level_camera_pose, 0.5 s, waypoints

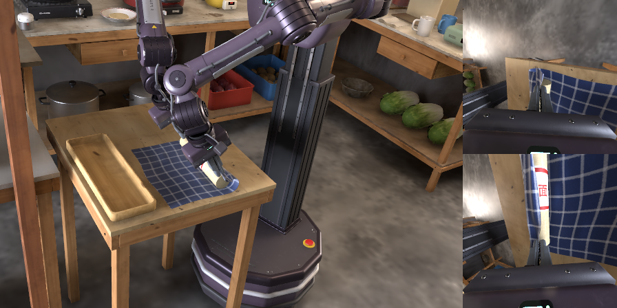R -49 718 1214, 40 88 25, -75 47 -46, 2. L 55 716 1042, 40 88 24, -75 47 -47, 2. Camera 774, 7 54 84, 99 -12 0
R488680554540588525425547454002 L514679511540588524425547453002

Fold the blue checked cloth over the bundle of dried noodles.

R488680554540588525425547454022 L514679510540588524425547453022
